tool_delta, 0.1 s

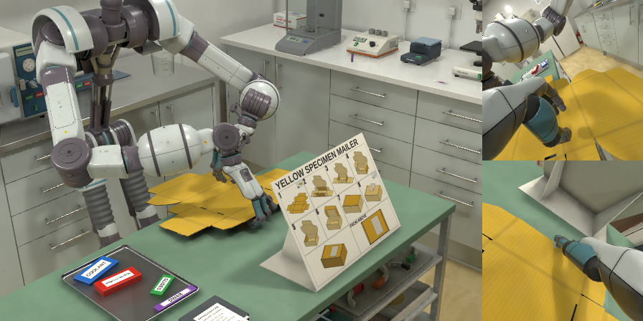R -21 1006 1767, -22 96 15, 67 26 -69, 0, tips 83 118 99, 33 101 130, 6 106 138. L -71 973 1984, -4 100 -5, 65 7 75, 41, tips 21 -28 153, 29 -89 155, 6 -89 154. Base. Camera 1905, -1 42 91, 100 2 0

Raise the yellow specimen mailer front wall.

R500500500t500500500i500500500m500500500 L468498501500499500501t500500500i500500500m500500500 B500500500
